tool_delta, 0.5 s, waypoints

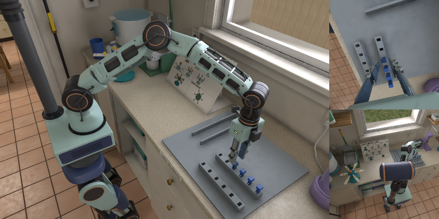R 272 684 561, 0 100 0, 86 0 52, 36. Base. Camera 793, 0 63 78, 100 0 0

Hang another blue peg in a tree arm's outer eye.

R499498527500500500500 B500500500
